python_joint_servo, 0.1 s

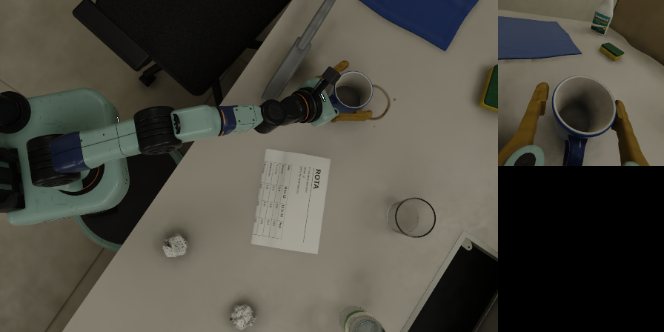R joints -1 63 55 -94 -10 -92, 653 47 72, 86 19 -48, 21 -98 0, 100. Torso joints 567. Camera 397 -168 1000, 1 11 -99, 98 -19 -1
arm.servo_j([-0.011, 1.106, 0.957, -1.641, -0.181, -1.597])
arm.gripper.move(0.100)
torso.move(0.567)

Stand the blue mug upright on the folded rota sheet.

arm.servo_j([-0.012, 1.105, 0.963, -1.587, -0.179, -1.654])
arm.gripper.move(0.060)
